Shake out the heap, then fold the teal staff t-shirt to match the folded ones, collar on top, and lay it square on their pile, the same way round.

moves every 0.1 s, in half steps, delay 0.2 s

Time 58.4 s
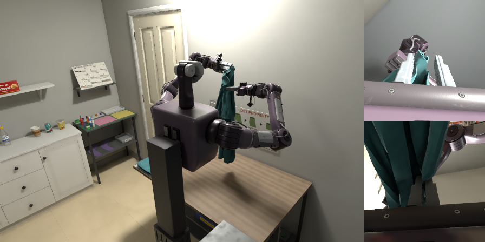C523 R565598607418501557443500418004e609637503 L576570618570509429459424450047e474604626

hold
hold
hold
hold
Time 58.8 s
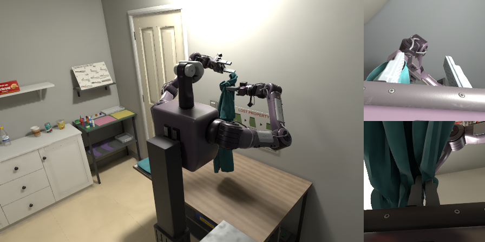C523 R565598608418500558442500418004e609636503 L576570618570509429459424450066e474604626

hold
hold
hold
hold
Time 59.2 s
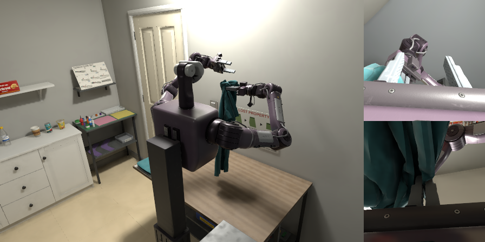C523 R565598608418500557443500418004e609636503 L576570618570509429459424450066e474604626

hold
hold
hold
hold
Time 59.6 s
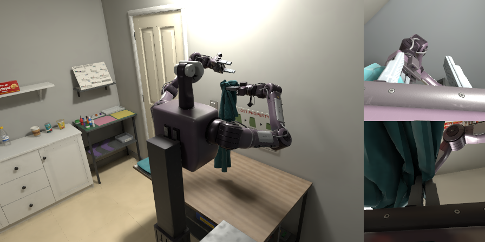C523 R565598608418500557443500418004e609636503 L576570618570509429459424450066e474604626

L501498494
hold
hold
hold
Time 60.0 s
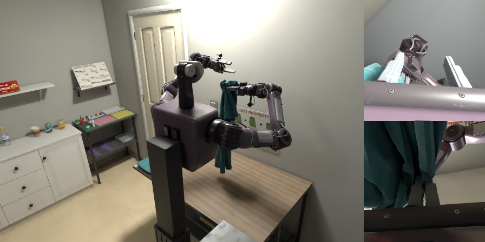C523 R565598608418500558442500418004e609636503 L576569618570509429459424450066e474603626

hold
R499498494498500502500 L493500497e494490499
R501496494495500505500 L488502502e486490501
R503492493488502509500 L479502508e484488499
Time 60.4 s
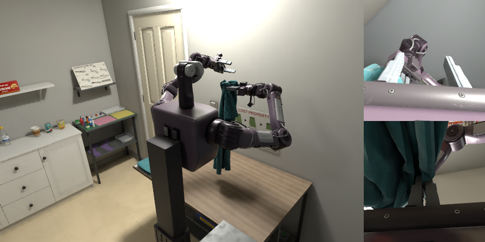C523 R565598607418500558442499418004e609637503 L576570618570509429459424450066e473603626

R502490491482502512500 L473504516498500502500
R504490491479502515500 L466506522
R506488491475502518500 L462510524498500502500
R506488491476502520500 L461512527e471484498
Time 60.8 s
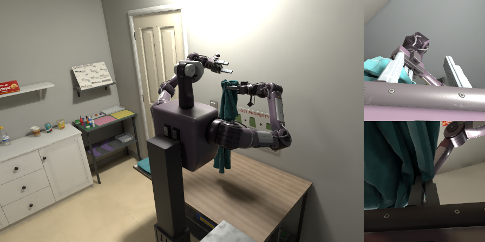C523 R566596607419501559442484420004e608637503 L570571622570509429460423451066e468601627

R506488489476504520500 L463512526498500502500
R506488489475504518500 L464512524498500502500
R508486488475502518500 L466512522498500502500
R508486488475502518500 L468516521498500502500e477486499
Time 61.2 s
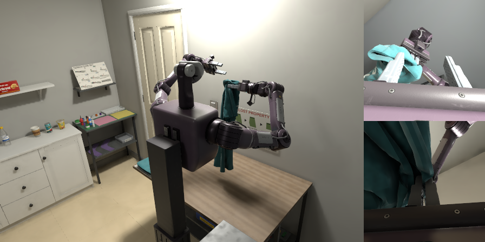C523 R567594605420501561444460427004e608637503 L562574630570509429461422452066e461599626

R508488488473502518500 L469516519498500502500
R508488490473502518500 L471516516498500502500
R508488490476504520500e507488496 L472516514498500502500
R508488488476504520500e508490490 L476518511498500502500
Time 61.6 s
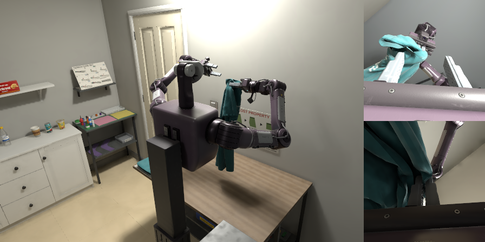C523 R569592604421503561450439439004e608636504 L555577636570509430463420453066e455596625

R509490486475502518500 L479518508498500502500
R510488488475502518500e506484499 L483520508497500503500
R508488488475504518500e509482494 L487520505497498505500
R508488488475504518500e507486494 L486520503495498505500
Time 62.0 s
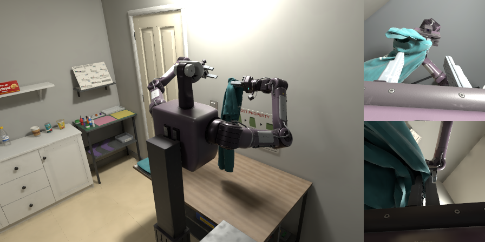C523 R571589602422504563459422453004e610634502 L550582640570509430464419454066e452596624

R508490488475502518500 L486522503495500505500
R508490488474502520500e506484499 L486524503495500505500
R508488488474502520500e509480492 L486522503493498506500
R510488488475502518500e507482492 L488526502493498508500
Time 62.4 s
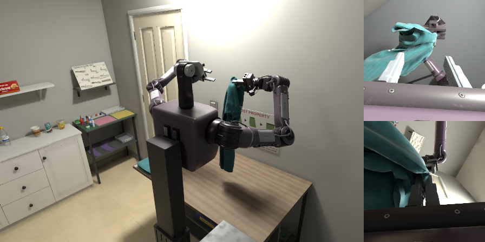C523 R573587601423506564470409472004e611632500 L547587642571509430468416457066e450597624

R510488488475504518500e507482494 L488528502495500507500
R510488488475504518500e508480490 L488528501495500505500
R510490488475502518500 L488528501493498506500
R510490488475504518500 L488530502493498506500
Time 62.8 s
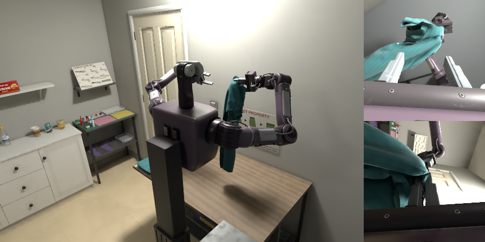C523 R575585599424508564483402491004e613628498 L544593644571509430473412461066e448598624

R508490488475508518500e505488495 L488530502495500505500
R510490490475510518500e510482488 L488532501495500505500
R512488487475510518500e508482488 L490532500495498505500
R511488485475508518500e508478490 L490534500495498507500
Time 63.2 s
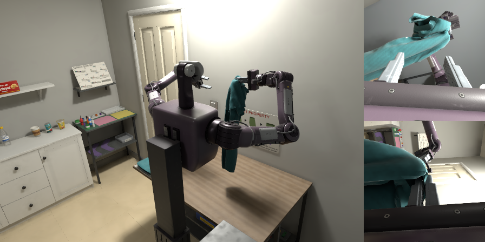C523 R578583598426510566496401511004e614625496 L541600646571509430477409465066e446600624

R510490488475508516500e507476492 L490536500493500508500
R512490489475510516500e505478495 L490536500493500506500
R512492489475510518500e507478494 L490540502495498505500
R512490487475508518500e504478489 L490540502495498505500
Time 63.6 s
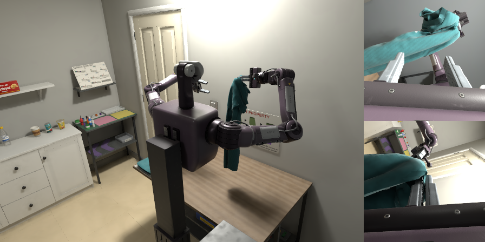C523 R580581596429515569510405530004e616621493 L539609647571509430482407470066e445602624

R512490487475508518500e505476493 L492540500495498505500
R512490487475510516500e505472493 L492540500495498507500
R512490487475510516500e506468489 L492542500493500508500
R514490487475508518500e506468489 L492542500493500506500
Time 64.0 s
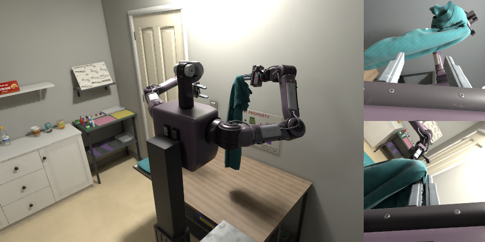C523 R583580595432519571525415547004e617617490 L537618649572509431486405473066e444604624

R514490487475508518500e503470493 L493546497495498505500
R514490487475510516500e503472495 L493546497495498505500
R512492487475510516500e499470496 L492546500493498506500
R512490487475508518500e499466494 L494546499493498508500
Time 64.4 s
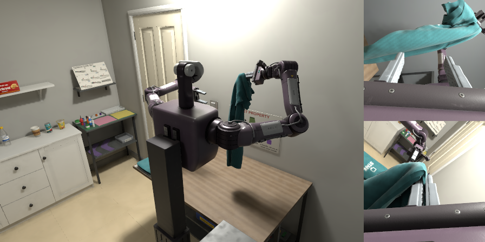C523 R586578593434525571538430560004e618610488 L536629650572509431491403478066e445607625

R512490487475508518500e498464492 L493548497495500507500
R514490487475510518500e498464490 L495550497495500505500
R513492485475510518500e496464493 L495550497495498505500
R513490485475508516500e495464495 L495550497495498505500
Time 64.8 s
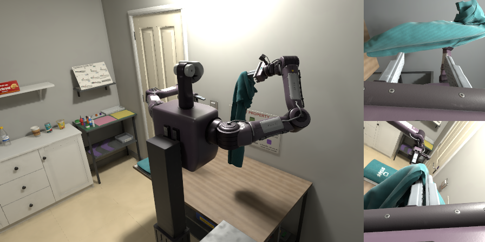C523 R589576591436530570551449569004e618603485 L534640650572509431495402483066e446610625

R514490487475508516500e493464497 L495552497495498505500
R514490487475510516500e492462500 L495554497493498508500
R514492487475510518500e491464498 L495554497493500508500
R513490485475508518500e488460502 L497556497495500505500
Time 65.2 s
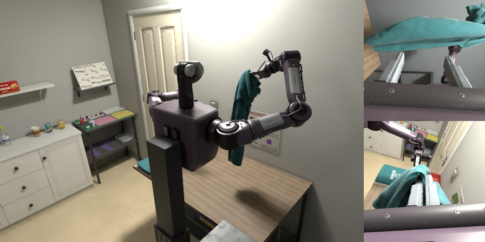C523 R592574589436536568561470573004e616595483 L533652651573509432500401488066e448614626

R513490485475508516500e486458503 L499556494495498505500
R512492487479508515500e487460505 L499550494495498505500
R510494488482508512500e488468502 L497542495497498505500
R506494491486506509500e489474504 L499530494497498505500
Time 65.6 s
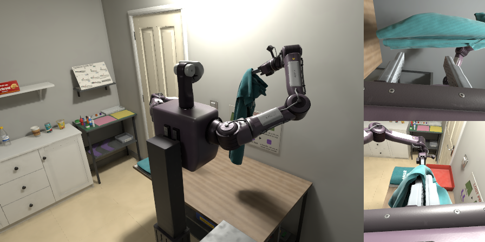C523 R596573587436540565568491572004e614587482 L533665651573509432504400492066e453619626

R502496491491504506500e493480504 L499516496
L499506496
hold
hold
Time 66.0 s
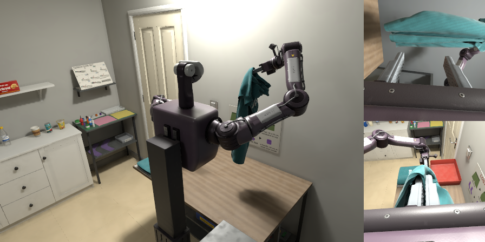C523 R597572586436542564571500570004e613584481 L532670651573509432506400494066e454621626

hold
hold
hold
L501496496
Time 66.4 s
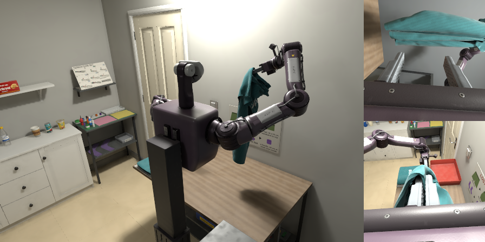C523 R597572586436542564571500570004e613584481 L532670651573509432506400494066e454621626

hold
hold
L499496496
hold
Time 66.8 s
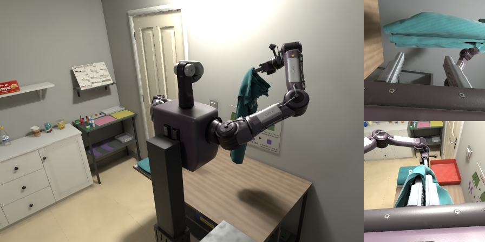C523 R597572586436542564571500570004e613584481 L533669651573509432506400494066e454621626

hold
hold
hold
hold
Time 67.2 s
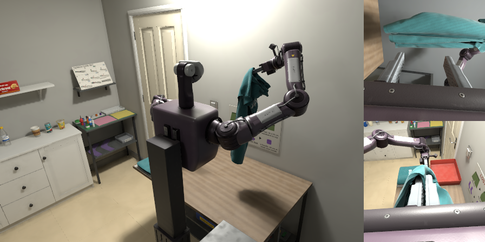C523 R597572586436542564571500570004e613584481 L533669651573509432506400494066e454621626

hold
hold
hold
hold
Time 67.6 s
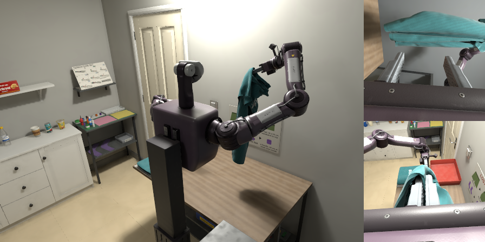C523 R597572586436542564571500570004e613584481 L533669651573509432506400494066e454621626

hold
hold
hold
hold
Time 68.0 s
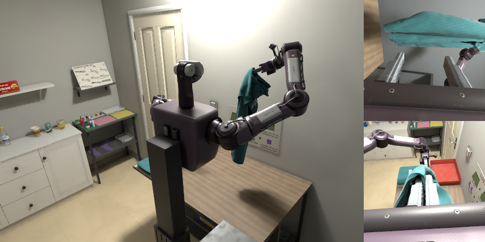C523 R597572586436542564571500570004e613584481 L533669651573509432506400494066e454621626

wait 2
L502500491498500500473
L503502485495498503500
L505508476489496506500
L508512470484494510500
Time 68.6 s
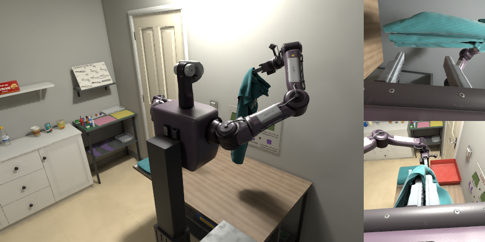C523 R597572586436542564571500570004e613584481 L533670651573509432507400495066e454622626

L511514463480492512500
L512516459479490515500e483554485
L510516459481492514500e477560478
L508512461480492512500e474562475
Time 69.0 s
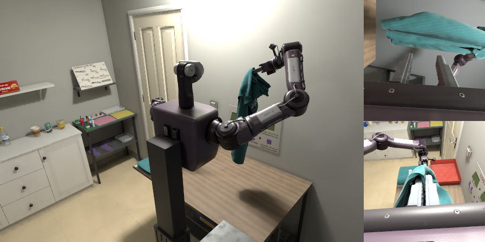C523 R597572586436542564571500570004e613584481 L535673644576506435515402509039e450631624

L510512461480492510500e471562467
L512514459478490513500e463562463
L512514459479490515500e463554461
L512514459478490513500e467542462
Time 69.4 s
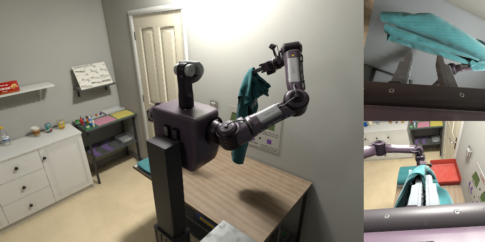C523 R597572586436542564571500570004e613584481 L537677637579504439524406525039e442645616

L512514459476490513500e474538463
L512516459477490515500
L512518461479490515500
R499498496 L510518461478490513500
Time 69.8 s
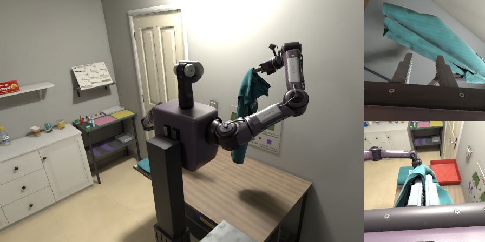C523 R597572586436542564571500570004e613584482 L540681628583503445532416543039e434654607

L510518459476490513500
L512518459477490515500
L512518459479490515500
L510518459479490515500
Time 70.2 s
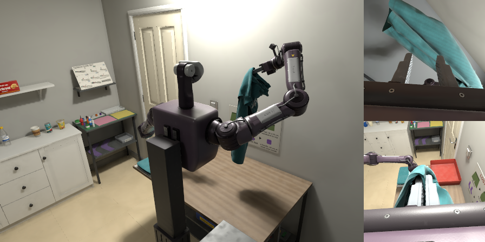C523 R597572586436542564571500570004e613583482 L543686620587504451537429560039e430662598

L510518459476490513500
L510520461476490513500
L510520461479490515500
L510518461479490515500
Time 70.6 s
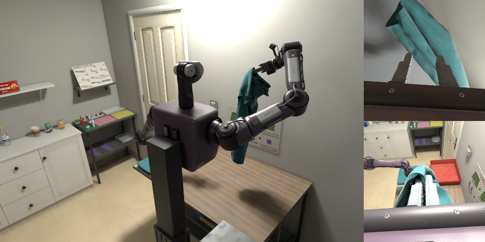C523 R597572586436542564571500570004e613583482 L545690611590505457539445574039e428668588

L510518461478490513500
L510520459477492515500
L510520459477492515500
L510520461478490513500
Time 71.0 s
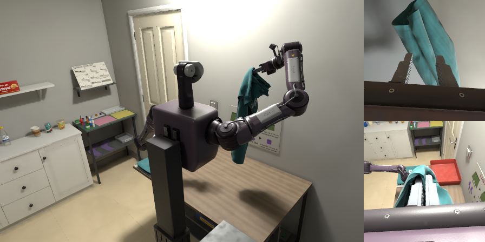C523 R597572586436542564571500570004e613583482 L548695603592509463538464585039e427672579

L510520459479490515500
L510520459477490515500
L509518463478492513500
L507516466482492512500
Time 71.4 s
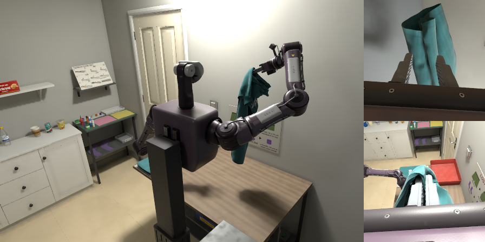C523 R597572586436542564571500570004e613583482 L550699595594513467534484592039e427675570

L507512474486494509500
L503508485491496506500
L500504492
hold
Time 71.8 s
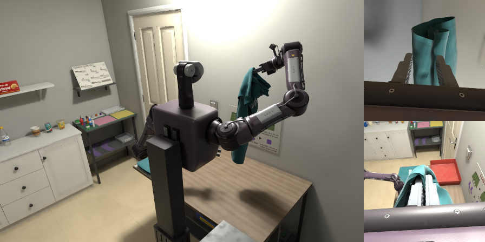C523 R597572586436542564571500570004e613583482 L552703588594517471530499595039e427676565

L498498498500500500500
hold
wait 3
L496500499
hold
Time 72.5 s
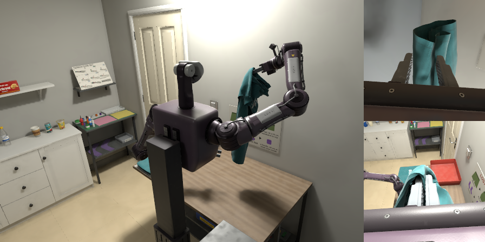C523 R597572586436542564571500570004e613583482 L552703588594517471530500596039e427677565

L498500500
hold
hold
L502500500500502500514
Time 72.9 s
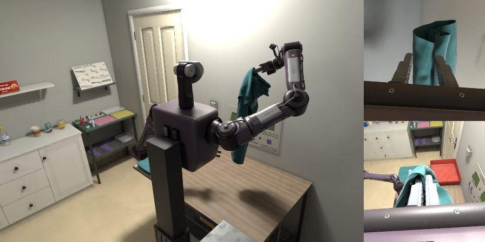C523 R597572586436542564571500570004e613583482 L552703588594517471530500596039e427676565

L505502503500506500500
L511504506500510500500
L519504510500514500500
L523506513500518500500
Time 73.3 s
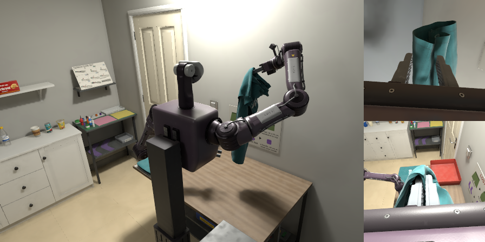C523 R597572586436542564571500570004e613583482 L554704589593517467534500594039e429677569

L526508515500520500500
L526508515500520500500
L526508515500520500500
L526508515500520500500
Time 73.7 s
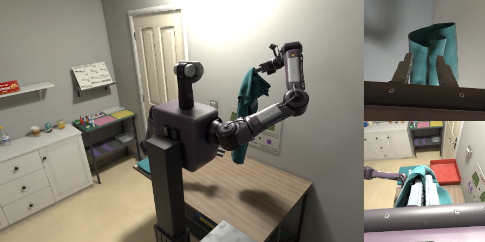C523 R597572586436542564571500570004e613583482 L560706593587517454547500588047e440677582

L526508515500520500500
L523506513500518502500
L519504512502516502500
L512502508502512500500
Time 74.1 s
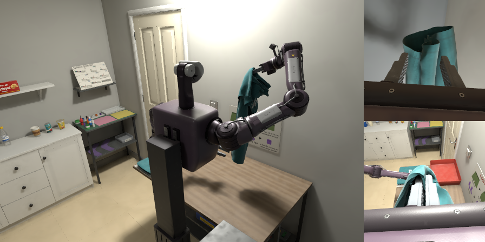C523 R597572586436542564571500570004e613583482 L566708596579517441560501580053e453674594

L507502503500506500500e526482527
hold
hold
hold
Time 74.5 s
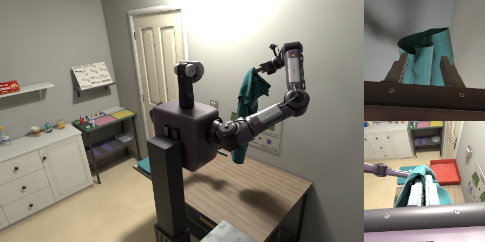C523 R597572586436542564571500570004e613584481 L568709598575517437564501577053e459671599

L498498500
hold
hold
hold
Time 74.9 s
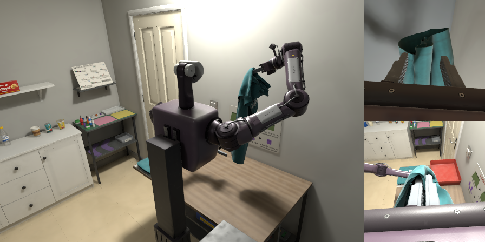C523 R597572586436542564571500570004e613584482 L568709598576517437564500577053e459671599

hold
L501498494
L504498491
L511500485
L516502480
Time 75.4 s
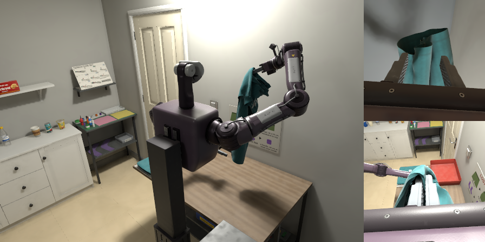C523 R597572586436542564571500570004e613584482 L568709598576517437564500577053e459671599

L522502477
L524502477
L522502479502500500500
L518500480
